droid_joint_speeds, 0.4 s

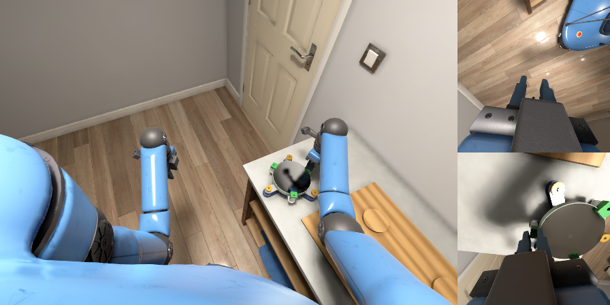R joints -6 32 67 0 -98 124, 619 -157 99, 0 0 -100, -88 47 0, 16. L joints 25 3 108 2 -109 -108, 420 364 98, 4 -2 -100, -99 -10 -4, 30. Torso joints 798. Base. Camera 98 22 852, 53 17 -83, 31 -95 0

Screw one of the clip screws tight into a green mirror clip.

[0.00, 0.00, 0.00, 0.00, 0.00, -2.07, 0.83, 0.00, 0.00, 0.00, 0.00, 0.00, 0.00, 0.68, 0.000, 0.000, 0.000, 0.000]
